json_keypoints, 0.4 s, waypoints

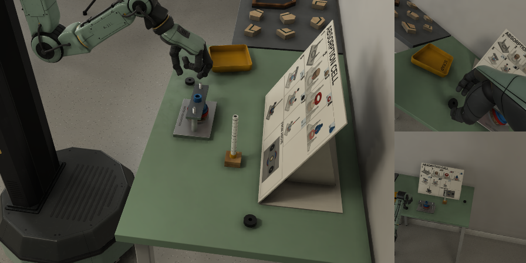R 520 18 48, 0 0 -100, 100 4 0, 43, tips 19 25 149, 31 87 150, 8 87 150, -14 49 80. Camera 762 -1165 851, -14 74 -66, 98 18 -1
{"arm": {"points": [520.3, 17.5, 168.3, 488.5, 16.4, 48.4, 551.5, 18.7, 48.3], "thumb": [19.4, 24.6, 148.6], "index": [30.6, 86.6, 150.0], "middle": [8.1, 87.0, 149.6], "ring": [-13.6, 48.5, 79.6]}}

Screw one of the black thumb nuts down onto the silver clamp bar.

{"arm": {"points": [518.4, 17.3, 153.6, 487.3, 16.3, 33.7, 549.0, 18.6, 33.6], "thumb": [19.4, 25.6, 148.6], "index": [30.6, 87.0, 149.8], "middle": [8.1, 86.6, 149.4], "ring": [-13.6, 48.5, 80.6]}}
